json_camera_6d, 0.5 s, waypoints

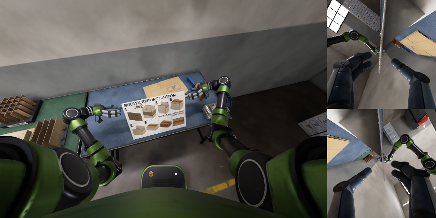R 177 -98 767, -90 43 -2, 23 43 -87, 44, tips 0 -31 145, 12 30 147, -12 30 147. L -287 9 697, 97 1 26, -23 -43 87, 43, tips 0 31 145, 12 -30 146, -12 -30 147. Base. Head 0 57. Camera 820, 0 -54 -84
{"right": {"position": [0.177, -0.098, 0.767], "rotation": [0.367, 0.791, 0.490, 0.227, 0.434, -0.872], "gripper": 0.044, "thumb": [0.000, -0.031, 0.145], "index": [0.012, 0.030, 0.147], "middle": [-0.012, 0.030, 0.147]}, "left": {"position": [-0.287, 0.009, 0.697], "rotation": [-0.116, 0.902, 0.416, -0.229, -0.432, 0.873], "gripper": 0.043, "thumb": [0.000, 0.031, 0.145], "index": [0.012, -0.030, 0.146], "middle": [-0.012, -0.030, 0.147]}, "base": [0.000, 0.000, 0.000], "head": [0.000, 0.996]}

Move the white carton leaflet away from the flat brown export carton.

{"right": {"position": [0.149, -0.086, 0.764], "rotation": [0.367, 0.791, 0.490, 0.227, 0.434, -0.872], "gripper": 0.031, "thumb": [0.000, -0.022, 0.143], "index": [0.012, 0.022, 0.145], "middle": [-0.012, 0.022, 0.145]}, "left": {"position": [-0.259, 0.006, 0.704], "rotation": [-0.121, 0.900, 0.419, -0.222, -0.436, 0.872], "gripper": 0.031, "thumb": [0.000, 0.022, 0.144], "index": [0.012, -0.023, 0.145], "middle": [-0.012, -0.023, 0.145]}, "base": [0.000, 0.000, 0.000], "head": [0.003, 0.996]}
